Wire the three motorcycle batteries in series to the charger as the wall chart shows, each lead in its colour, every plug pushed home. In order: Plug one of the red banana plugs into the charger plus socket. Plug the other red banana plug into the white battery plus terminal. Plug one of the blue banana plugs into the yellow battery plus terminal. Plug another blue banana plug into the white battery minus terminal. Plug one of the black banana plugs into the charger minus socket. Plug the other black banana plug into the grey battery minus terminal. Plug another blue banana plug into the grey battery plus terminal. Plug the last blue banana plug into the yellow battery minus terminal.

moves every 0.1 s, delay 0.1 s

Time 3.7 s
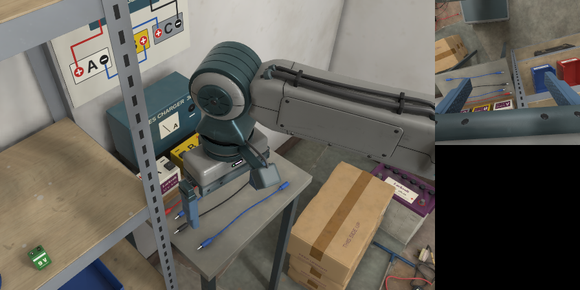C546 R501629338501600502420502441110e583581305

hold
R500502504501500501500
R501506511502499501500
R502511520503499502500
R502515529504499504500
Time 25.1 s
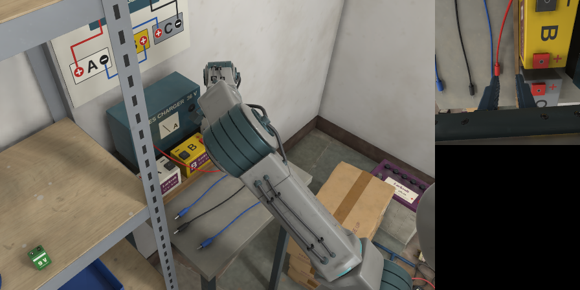C546 R504703447506600504428501570024e508614360

R515521502499514500500
R512525501499511500500
R509527501500508500500
R506522501500506500500
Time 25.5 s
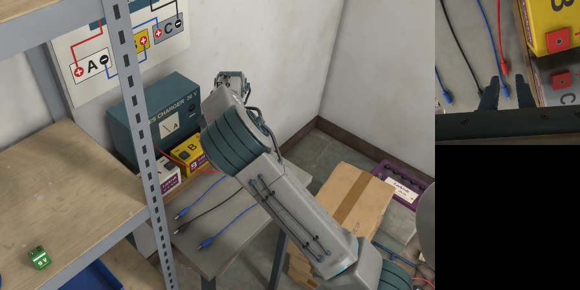C546 R511713448506600502445502583024e507618364

R504516500500504500500e494510504
R502508500
R500503500
hold
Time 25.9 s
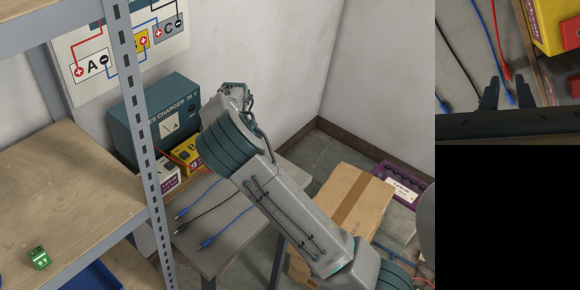C546 R512720448506600501450502587024e505622366

hold
R500502500500499500500
R500505499499497501500
R500509499499494501500
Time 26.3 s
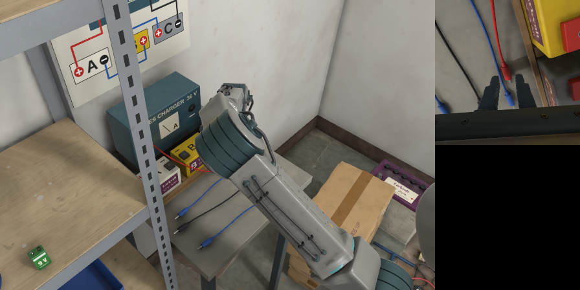C546 R512721448506600501448502586024e505622366

R500512499499493502500
R500513499499492502500
R500512499499492502500
R500510499499494502500
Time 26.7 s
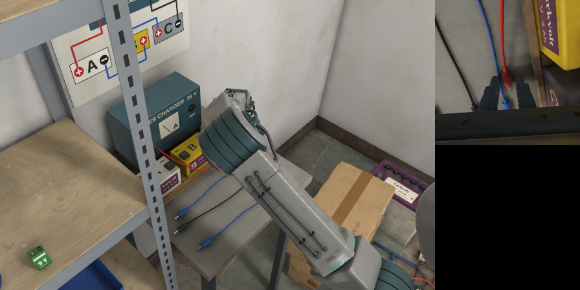C546 R512726447503600500439502579024e506623369

R499507499499496501500
R500503500
R500501500500499500500
hold
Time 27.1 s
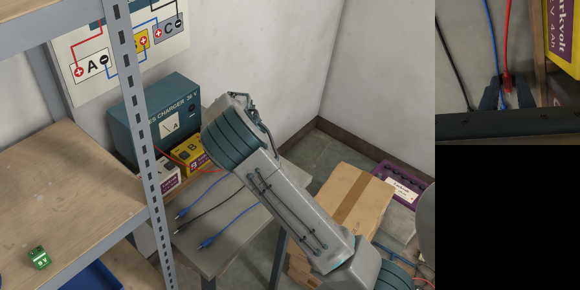C546 R512728447502600499436502576024e507623370

hold
hold
R500500500500500500476
hold
hold
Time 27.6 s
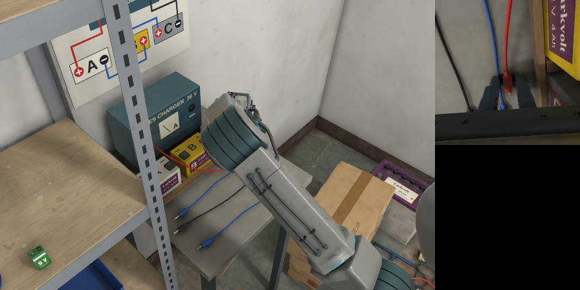C546 R512728447502600499436502576012e507623370

hold
hold
hold
R500497500
R500494500
